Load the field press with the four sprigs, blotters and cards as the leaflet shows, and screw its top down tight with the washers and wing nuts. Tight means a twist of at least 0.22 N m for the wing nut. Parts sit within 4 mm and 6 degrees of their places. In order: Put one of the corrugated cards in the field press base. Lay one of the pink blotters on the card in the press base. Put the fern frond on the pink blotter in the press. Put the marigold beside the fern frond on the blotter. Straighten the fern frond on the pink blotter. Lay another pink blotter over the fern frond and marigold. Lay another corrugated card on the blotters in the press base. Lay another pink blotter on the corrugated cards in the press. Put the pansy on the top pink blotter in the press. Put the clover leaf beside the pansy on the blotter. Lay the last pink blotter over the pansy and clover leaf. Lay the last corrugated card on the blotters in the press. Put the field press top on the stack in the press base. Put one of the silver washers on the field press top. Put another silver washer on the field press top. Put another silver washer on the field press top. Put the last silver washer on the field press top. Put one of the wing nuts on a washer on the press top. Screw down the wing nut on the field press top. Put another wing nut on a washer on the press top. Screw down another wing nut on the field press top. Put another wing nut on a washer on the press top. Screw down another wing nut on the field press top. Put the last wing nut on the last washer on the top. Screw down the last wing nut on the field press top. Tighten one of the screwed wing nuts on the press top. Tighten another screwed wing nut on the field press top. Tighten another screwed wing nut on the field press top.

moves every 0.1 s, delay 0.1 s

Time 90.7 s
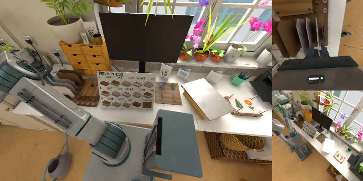C553 R349645379502600500491501400024e400564313 E420553

hold
R499509500
R499517500
R499523500e494510500
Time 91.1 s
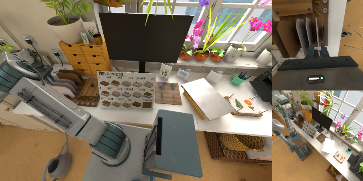C553 R348647379502600500491501400024e400565313 E420553

R499523500e493511500
R499521500
R500517500
R501510500
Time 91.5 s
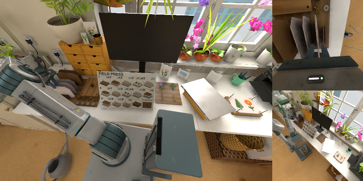C553 R348657379502600500491501400024e398569313 E420553

hold
hold
R500499500500500500476
hold
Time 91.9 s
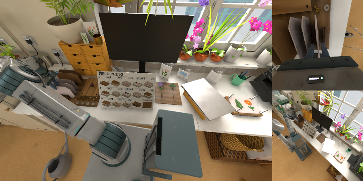C553 R348658379502600500491501400024e397570314 E420553

R500500500
hold
R500500500
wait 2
R500487500
R502473500
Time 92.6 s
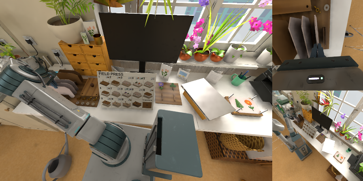C553 R348658379502600500491500400003e397570314 E420553

R510458495
R521452489
R535454480
R548463475e530451470
